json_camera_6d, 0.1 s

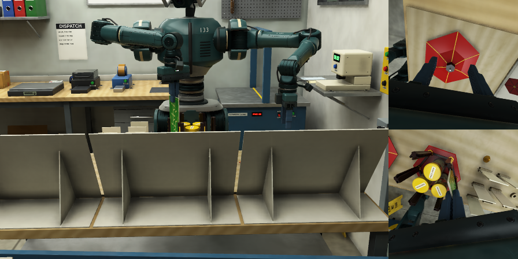R -74 -112 1564, 1 96 28, -86 15 -49, 2. L 349 -25 1614, 1 96 28, 1 28 -96, 62. Base. Camera 597, -1 -96 -28
{"right": {"position": [-0.074, -0.112, 1.564], "rotation": [0.518, 0.232, -0.824, -0.856, 0.153, -0.495], "gripper": 0.002}, "left": {"position": [0.349, -0.025, 1.614], "rotation": [1.000, -0.015, 0.005, 0.009, 0.279, -0.960], "gripper": 0.062}, "base": [0.000, 0.000, 0.000]}

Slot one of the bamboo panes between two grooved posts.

{"right": {"position": [-0.073, -0.071, 1.576], "rotation": [0.518, 0.230, -0.824, -0.855, 0.153, -0.495], "gripper": 0.000}, "left": {"position": [0.349, -0.025, 1.614], "rotation": [1.000, -0.015, 0.005, 0.009, 0.279, -0.960], "gripper": 0.062}, "base": [0.000, 0.000, 0.000]}
